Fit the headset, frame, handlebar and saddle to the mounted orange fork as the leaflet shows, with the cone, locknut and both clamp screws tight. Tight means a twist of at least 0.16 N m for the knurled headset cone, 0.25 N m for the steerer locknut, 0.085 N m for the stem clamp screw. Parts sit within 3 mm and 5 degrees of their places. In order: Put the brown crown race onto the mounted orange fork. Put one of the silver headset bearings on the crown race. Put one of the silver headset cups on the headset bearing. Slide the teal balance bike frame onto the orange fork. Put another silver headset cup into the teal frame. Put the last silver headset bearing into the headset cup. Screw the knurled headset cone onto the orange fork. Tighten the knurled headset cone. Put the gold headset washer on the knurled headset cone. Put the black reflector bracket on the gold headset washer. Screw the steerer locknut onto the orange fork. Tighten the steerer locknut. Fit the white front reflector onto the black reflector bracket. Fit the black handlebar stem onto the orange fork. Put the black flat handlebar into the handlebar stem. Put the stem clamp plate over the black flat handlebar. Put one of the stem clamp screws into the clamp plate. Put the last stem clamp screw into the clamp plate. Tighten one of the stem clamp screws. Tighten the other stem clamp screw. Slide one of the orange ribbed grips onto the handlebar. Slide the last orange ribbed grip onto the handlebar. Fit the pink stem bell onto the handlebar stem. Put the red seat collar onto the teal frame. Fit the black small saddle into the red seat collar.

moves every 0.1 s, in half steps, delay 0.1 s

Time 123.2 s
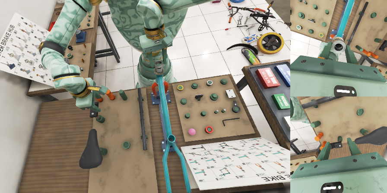C563 R432631309498600502511502401054e385597359 L501614342505597476403499477043e568545355

L501504498
L501502494502500501500
L503502495512500504500
L503502495522498505500
L503504495528498508500
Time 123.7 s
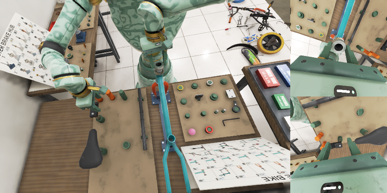C563 R432631309498600502511502401054e385597359 L501616342504598479402499478043e568547354

L502506496526500507500
L502506496516500504500
L501506498
hold
hold
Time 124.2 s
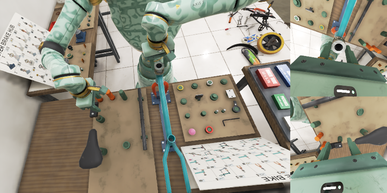C563 R432631309498600502511502401054e385597359 L501618341500600498403499477043e571552354

hold
L501508498
L501516498
L500520500
L500520500
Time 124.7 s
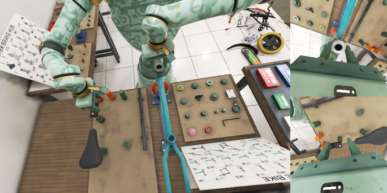C563 R432631309498600502511502401054e385597359 L501621341500600497403499477043e571553353

hold
L500504500
hold
hold
L501502498500544500500
L501502498500588500500e509540496
